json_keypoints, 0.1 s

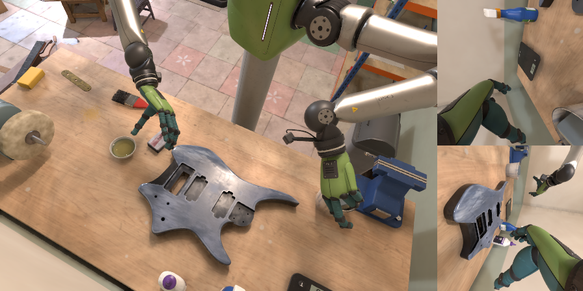R 599 105 178, 74 36 -56, -42 91 3, 96, tips 15 -9 124, 21 103 125, 4 104 125, -12 104 122, -28 101 104. L 364 573 209, -33 72 -62, -91 -40 2, 96, tips 15 9 123, 24 -103 125, 7 -103 125, -10 -40 66, -22 -39 60. Camera 751 473 788, -38 -33 -86, -73 68 7
{"right": {"points": [510.0, 61.6, 245.2, 623.5, 51.9, 176.0, 575.3, 157.3, 179.4], "thumb": [14.6, -9.4, 123.8], "index": [21.2, 103.2, 125.0], "middle": [3.7, 103.6, 125.3], "ring": [-12.3, 104.1, 122.0], "little": [-27.7, 101.3, 104.0]}, "left": {"points": [402.7, 487.0, 282.8, 310.5, 549.5, 209.6, 416.7, 596.3, 207.8], "thumb": [14.6, 9.0, 123.5], "index": [23.9, -103.4, 125.1], "middle": [6.8, -102.7, 125.4], "ring": [-9.9, -40.4, 66.3], "little": [-21.6, -39.3, 59.8]}}

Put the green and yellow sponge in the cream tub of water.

{"done": true}
